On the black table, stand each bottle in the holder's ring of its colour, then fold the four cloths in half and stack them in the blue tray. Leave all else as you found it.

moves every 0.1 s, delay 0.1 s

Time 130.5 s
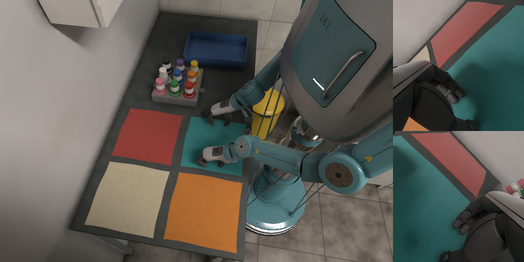C557 R525716402499600500401499517040t514517625i521572625m504572625e597631440 L517716356499600500599501483040t515483625i521428625m504428625e586627311

Ri500496500m500495500 Li500505500m500505500
R500503501t501501500i501496500m500495500 L500502499i500505500m500505500
Rm500495500 Lt500499500i500506500m500505500
Rt501502500i500496500m500495500 Li500506499m500505500
Ri500496500m500500499 L502503499i500507499m500505500
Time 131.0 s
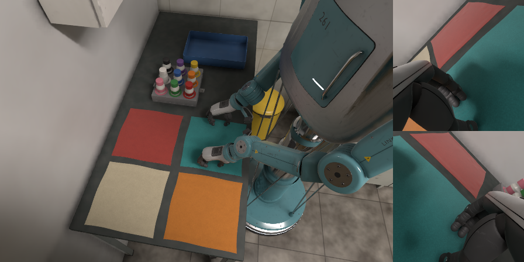C557 R525716402498600500401498517037t514515624i521566625m504567626e597631440 L516716356498600501599502483034t515483624i521434626m504435625e586627311

Ri500496500 L502504499i500507499m500505500
R502504501i500496500 Li500505500m500505500
Ri500496500 Li500504500m500500499
Ri500496500 L502503499i500504500m500500499
Ri500495500 Li500505500
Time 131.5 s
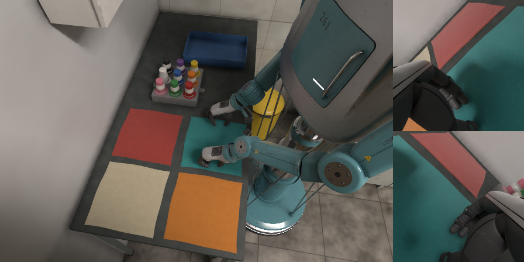C557 R525716402499600500401499517033t514516624i521561625m504567625e597631440 L516716356498600501599502483028t515484624i521442625m504439626e586627311

R501503501i500495500m500501501 Li500505500
Rt501503501i500498500 Li500506499
Rt501508500i500496499m500499500 Lt500496500i500504499
Rt501512499i499494498m501497499 Lt501492500i499504498m500501500
Rt501514498i499492497m501495499 Lt501488499i499507498m500503500
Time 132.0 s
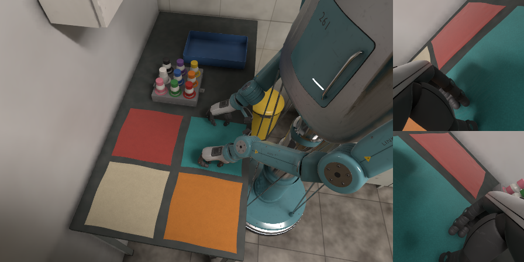C557 R525716402498600500401498517031t514516625i521558626m504567625e597631440 L516716356498600501599502483026t515483624i522446626m504438625e586627311

L501503499t501487498i499507497m500503499
Rt502511498i500497499m500497499 Lt501488498i500505498m500504499
Rt502511499i500498500 Lt501488498i500504499
Rm500498500
Rt501510499i500498500 L498503500500500501500i500502500m500502500
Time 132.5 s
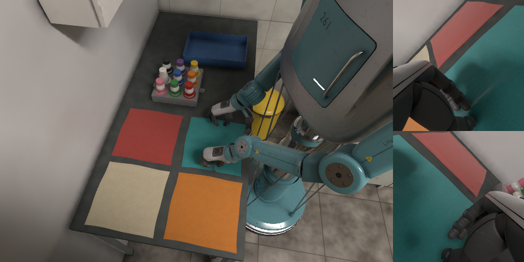C557 R526717402499600500401499517019t514522624i521550623m504562624e597631440 L517717356499600500599501483011t515475624i521454623m504443624e586627311

Rt501511498i500498500m500498500 Lt501494499i500503499m500502500
Rt501511498i500497500m500497500 Lt501494499m500502500
Rt502520495i500492497m500495499 Lt502485496i499508496m500505498
Rt504531490i499486493m500492497 Lt503474491i498515492m500509497
Rt504531488i498484492m500490496 L499502499t504471488i497516491m500510496
